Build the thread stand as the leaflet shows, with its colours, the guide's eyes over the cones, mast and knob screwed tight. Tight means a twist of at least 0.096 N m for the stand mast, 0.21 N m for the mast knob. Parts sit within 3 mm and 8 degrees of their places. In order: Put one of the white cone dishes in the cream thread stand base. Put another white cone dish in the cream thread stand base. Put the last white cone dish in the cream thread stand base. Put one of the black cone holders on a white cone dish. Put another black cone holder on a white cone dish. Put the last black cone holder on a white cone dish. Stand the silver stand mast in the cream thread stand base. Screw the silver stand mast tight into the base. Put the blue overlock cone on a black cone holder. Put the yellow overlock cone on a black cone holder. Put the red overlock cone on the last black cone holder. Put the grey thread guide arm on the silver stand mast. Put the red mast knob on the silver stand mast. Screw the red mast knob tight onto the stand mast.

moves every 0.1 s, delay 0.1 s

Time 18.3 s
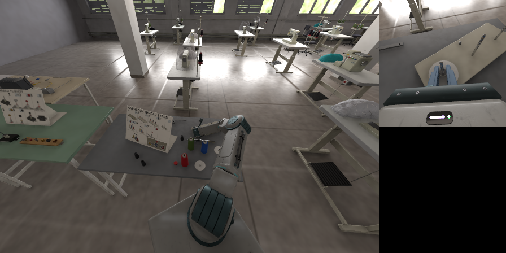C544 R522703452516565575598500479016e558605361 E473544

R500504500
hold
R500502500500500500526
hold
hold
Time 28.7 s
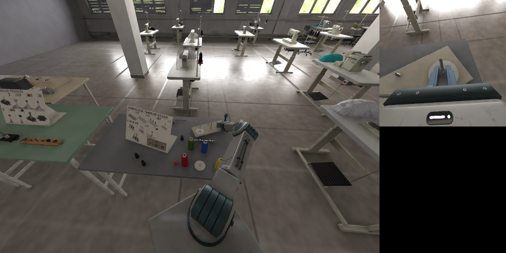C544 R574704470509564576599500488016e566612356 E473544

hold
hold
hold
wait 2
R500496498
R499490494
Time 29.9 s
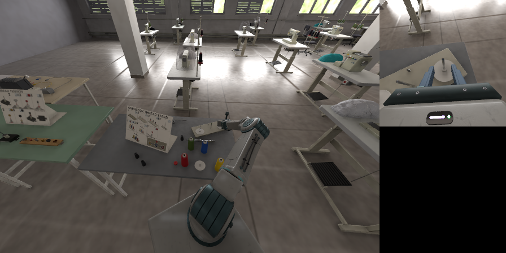C544 R572692462507564576600500490042e574598350 E473544

R484456471499492500504
R483458469499491500500
R482459467499491500497
R480463464499491500500
R478468461499490501500
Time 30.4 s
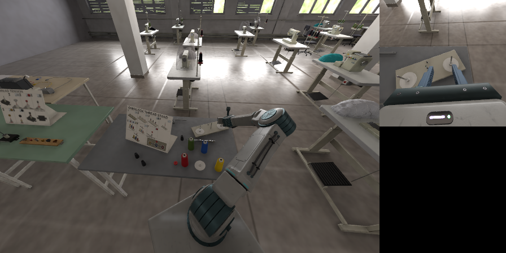C544 R564669446498565576600499504043e580575335 E473544

R476476458499490501500
R475481455499490500500
R474486453500489500500
R473491452500489500505e511487467
R474497451499489500500
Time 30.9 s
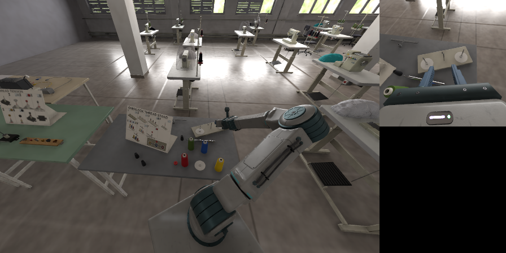C544 R553657426486566574598499519043e585561317 E473544

R473502451499489500497
R473507451499489501500
R474512451499489501500
R475517453499490500500
R476523455500490500500
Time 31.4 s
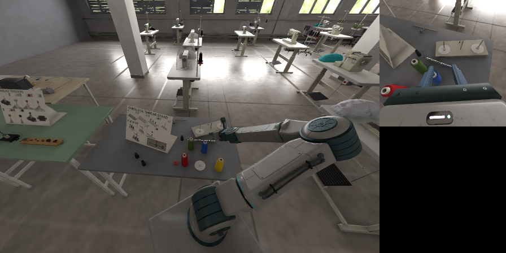C544 R537658398471566569592500540045e591560303 E473544

R478529458500490500500
R480534462499490500500
R481539466499491500500
R483542468499492500500
R484543471499493500500
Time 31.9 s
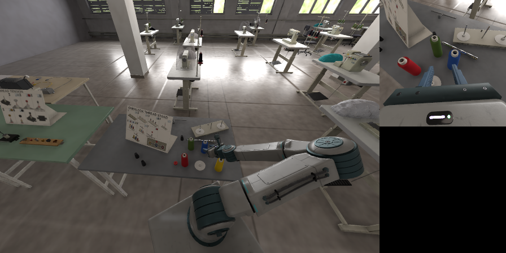C544 R526674376459567563584499555045e601576298 E473544

R485543475499493500500e510543507
R486540483499494500500
R489533490
R493523496500498500500
R496513500
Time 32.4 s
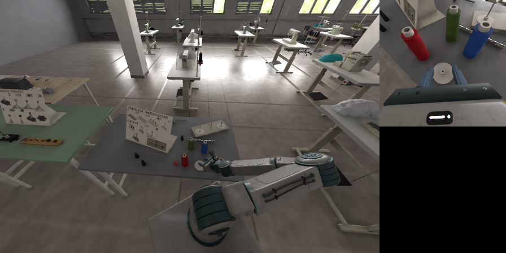C544 R518695365453567557577500563045e606599301 E473544

R499506501
hold
hold
hold
R499504503
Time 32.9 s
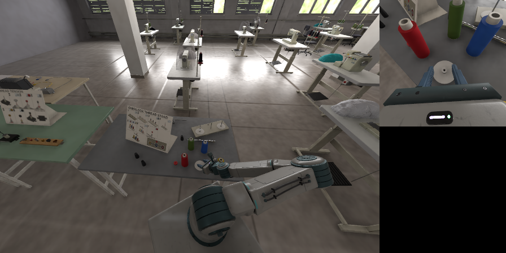C544 R517699365452567557577500564045e606603302 E473544

R498509505
R497515506
R496518507
R496517506
R496513504
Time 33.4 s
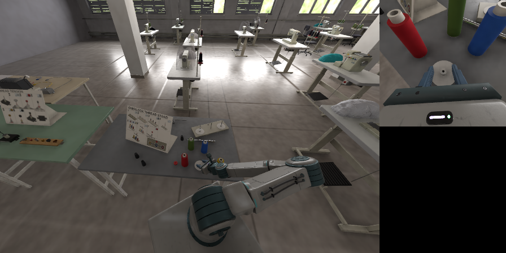C544 R516705368452567557577500564045e606609305 E473544

R498508502
R499504501
hold
hold
R500500500499501499460
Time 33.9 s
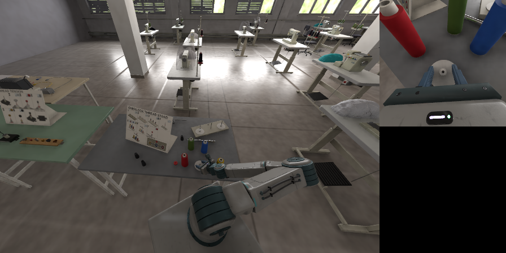C544 R515709369452567557577500564045e605614307 E473544

R500500500499500499460
R500500500500500500466
hold
R500500500
hold
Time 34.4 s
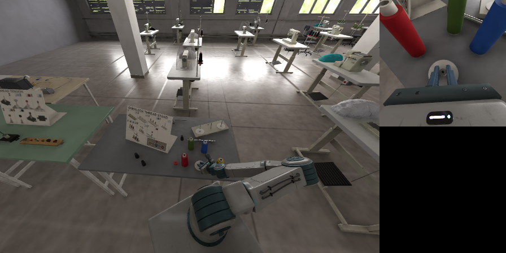C544 R515709369453567557577500564017e605613308 E473544

hold
hold
R500495500
R500487501
R501475503500501500500
R502464507500502500500
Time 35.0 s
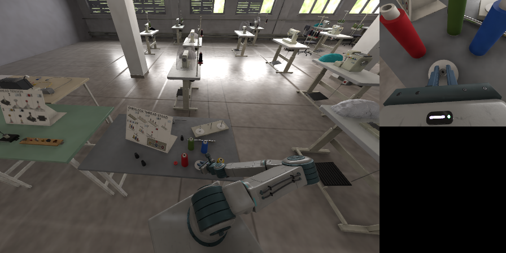C544 R515706369453567557577500564017e605611308 E473544

R505454511500504500500
R506449514500506500500
R507447517500507500500
R507447519501507500500e483442496
R508448520501508500500
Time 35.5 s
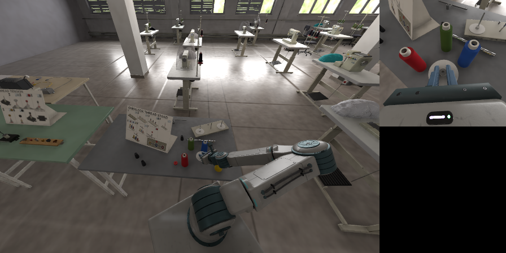C544 R518682375458568560582500557017e601585308 E473544

R509449521500509500500
R510451525500509500500
R512454530501510500500
R515460536501510500500
R517467540500510501500
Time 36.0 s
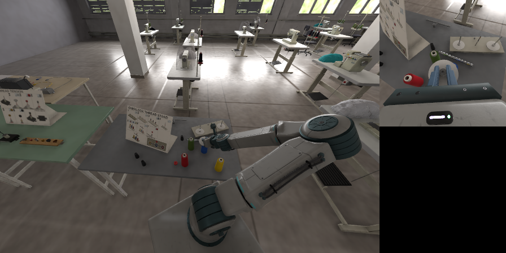C544 R523656388469568567590499543017e588556304 E473544

R519477546500510501500
R520487550500510500500
R521498551500510499500
R521507550501510499500
R521517548501510500500
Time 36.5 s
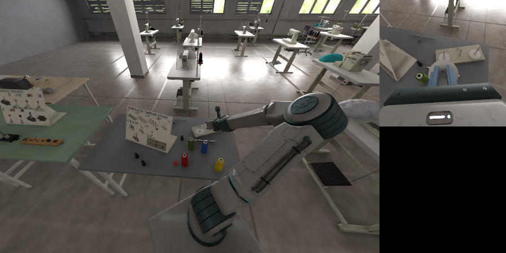C544 R533646412481568571597500526017e575547313 E473544

R521525545500510500500
R518534540500510499500
R515540535500509499500
R514545530500508500500
R513547525500507500500
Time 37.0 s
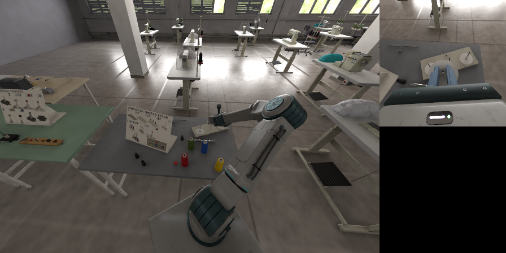C544 R542658433492567573599500510017e574561332 E473544

R509544519500505500500
R506537513500504499500
R504526506
R501516501
hold
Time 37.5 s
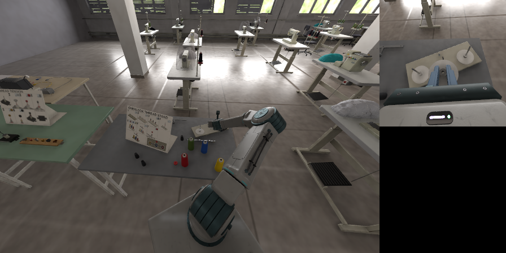C544 R547680444500568574600500500017e576581342 E473544

R500502500
R500500500
hold
hold
hold
R500500504
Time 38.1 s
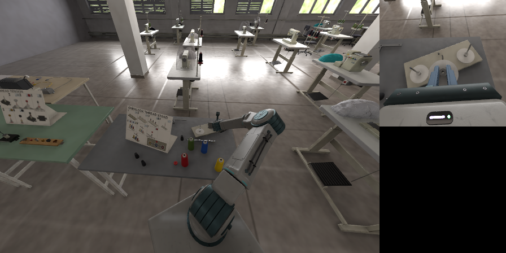C544 R547681444500568574600499500017e576582343 E473544

R500500509
R500501516
R499501522
R499501526
R499502526
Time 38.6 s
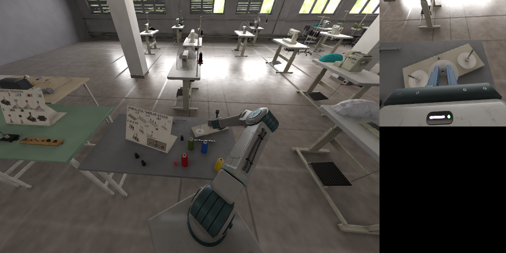C544 R547682452500568574600500500017e572583347 E473544

R500503521
R500504515
R500505508
R500505503
R500505500
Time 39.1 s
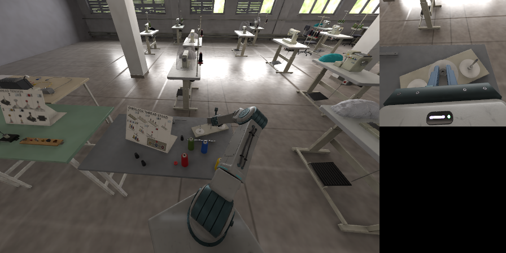C544 R548684461500568574600499500017e565587353 E473544

R500505500
R500504500
R500503500
hold
hold
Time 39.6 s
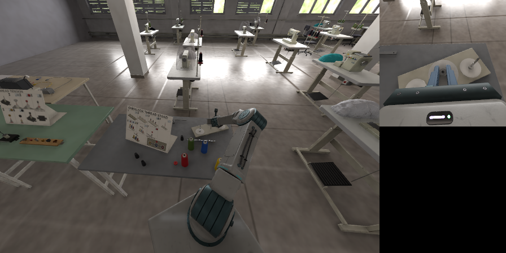C544 R547686461500568574600499500017e566589353 E473544

hold
R500504500
R500511500
R500520500
R500526500
R500528499
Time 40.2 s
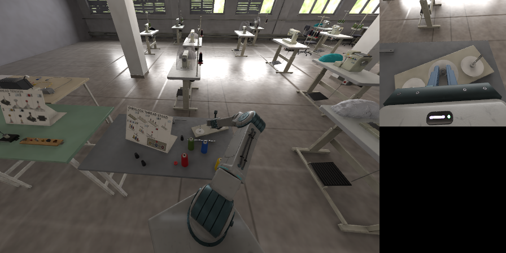C544 R547692461500568574600499500017e567593354 E473544

R500527500
R500521500
R500515500
R500508499
R500504499
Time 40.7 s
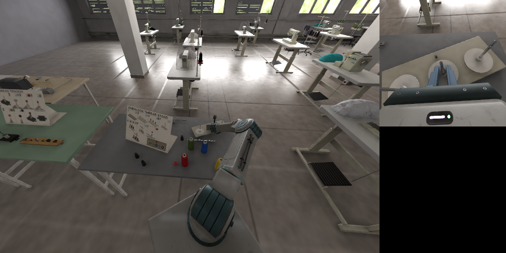C544 R547704461500568574600499500017e568605355 E473544

hold
R500501500500500500526
R500500500
hold
hold
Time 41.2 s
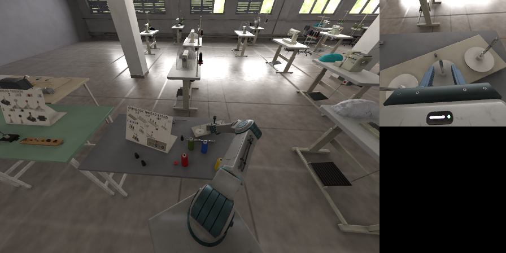C544 R547704461500567574600499500043e568607355 E473544

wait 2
R500495497e501494499
R499489494e503486496
R496478487e507476492
R491470481500499500500e509469489
R483465476500496500500e509465487
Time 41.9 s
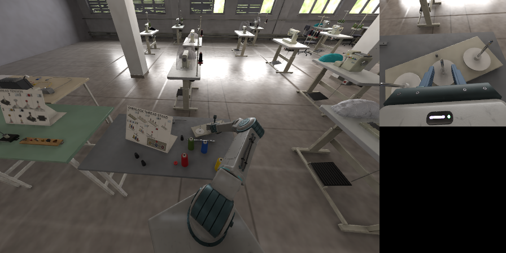C544 R547699458500567574600499500043e570601353 E473544

R473465473500494500505e507464486
R466467471500493500500e504466487
R461470471500492501500e500469489
R459473471500491501500
R457477470500490500500
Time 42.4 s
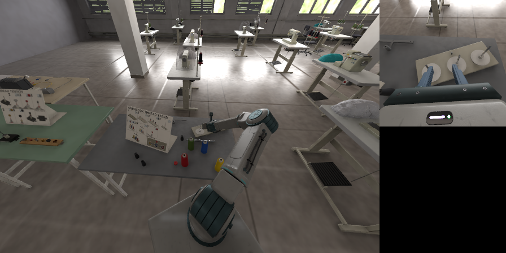C544 R532682444493567574599500510048e573583346 E473544

R455481469500490500500
R454485468500489500505
R453488468501489500500
R452491467501489501500
R453494467500489501500
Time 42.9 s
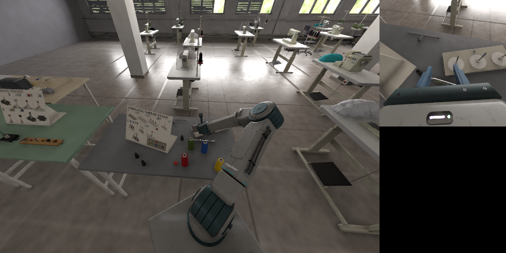C544 R509672427479566572596499529053e571574343 E473544

R453495467500488500500
R452497466500488500500
R452499466500488501505
R452501466500488501500
R452501466501488500500
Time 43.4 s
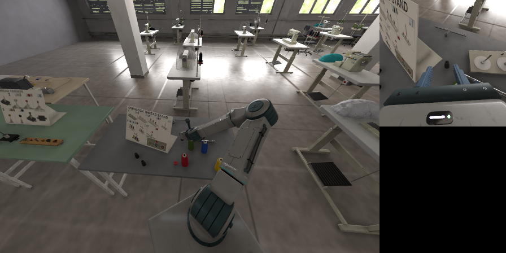C544 R483670409464566566588500548055e567573346 E473544

R452503466501488500500
R453505466500488501500
R454507466500488501500
R454509466500489500500
R454512467500489500503
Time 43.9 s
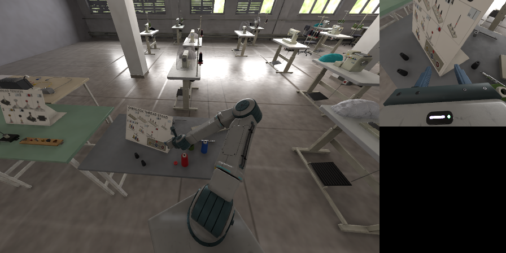C544 R458672391450565557575500566058e556578355 E473544

R455516467500490501500
R457519468500490501495
R457522469500491500500
R459526471500492500500
R461527473500492500500
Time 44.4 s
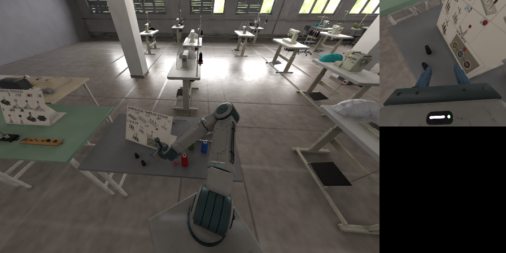C544 R434680374440565547562500579056e538591366 E473544

R468527481500494501500
R475525488500496500500
R485519494500498500500
R492511499
R498506501
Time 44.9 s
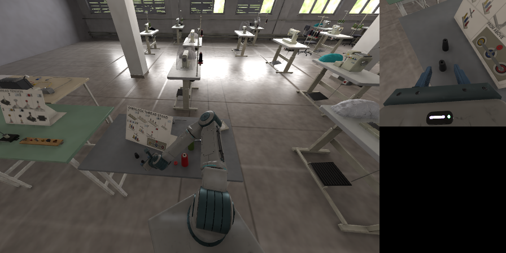C544 R419694365436564541554500584056e524606370 E473544

R499502500
hold
hold
hold
R498503502
R494506504
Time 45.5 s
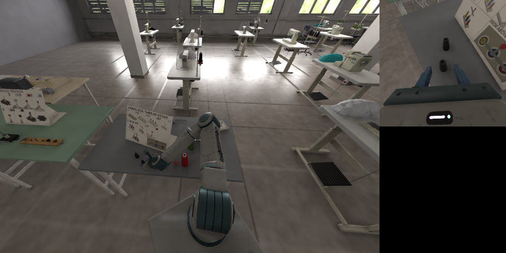C544 R418695366435564541554500584056e523608371 E473544

R489512507
R486517509
R485519509
R486517509
R490513507
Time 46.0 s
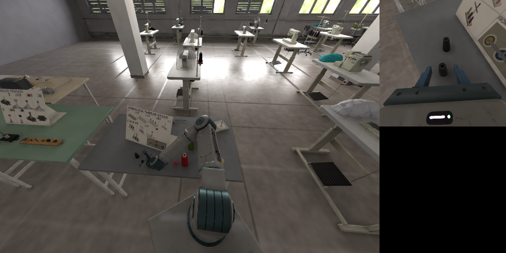C544 R413701369436564541554500584056e518614371 E473544

R493509504
R496505502
R498502501500499500500
hold
hold
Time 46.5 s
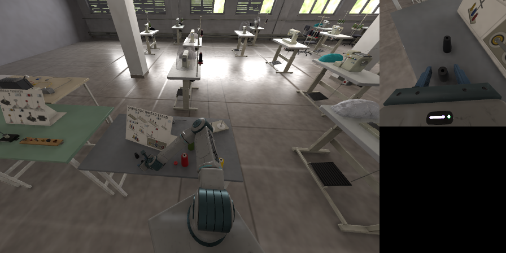C544 R409706371435564541554500584056e515618371 E473544

hold
R500500500500500500460
R500500500500500500460
R500500500500500500460
hold
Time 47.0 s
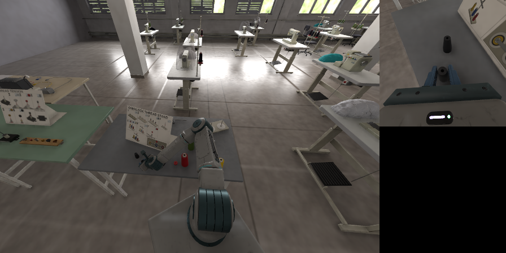C544 R409707371435564541553500585025e515618371 E473544

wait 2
R501495500
R502488501500501500500e501486501
R507476505500502500500
R513466508500502500500
R523460513500504500500
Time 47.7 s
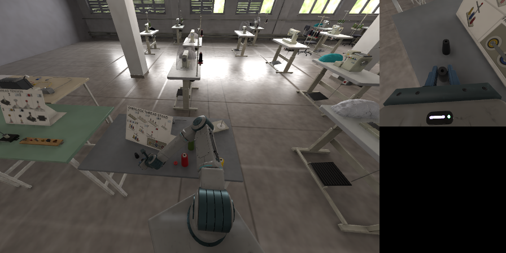C544 R410701372436564542554500584025e516612371 E473544

R530458517500506500500
R534458520500508500500
R536460520500508500500
R538463522500509500500
R540466524500510500500
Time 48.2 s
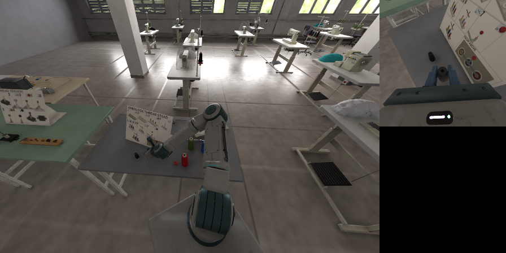C544 R426680381441564548563500577025e530591367 E473544

R542470525500510500500
R545475526500510500500
R547480527500511500500
R549484528500511500500
R550487529501511500500
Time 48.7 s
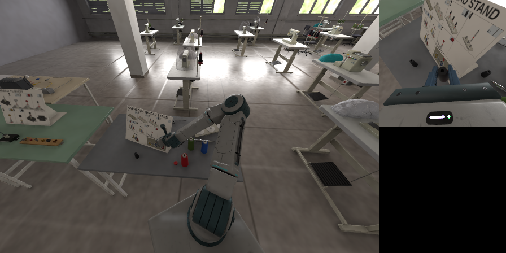C544 R449665394451564559577500564025e548574357 E473544

R550491529500511500500
R551494529500512500500
R551496529500512499500
R551499528500512499500
R551501528500512500500
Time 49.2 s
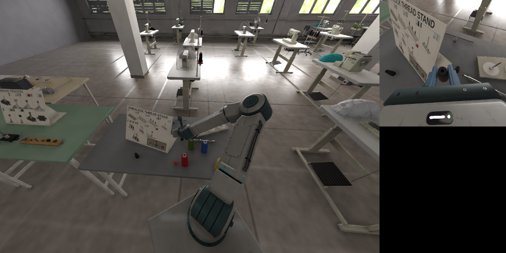C544 R476660410464564568588500547025e561567347 E473544

R552501529501512500500
R552502529500511500500
R552504528500511500500
R551505528500511500500
R551507528500510500500
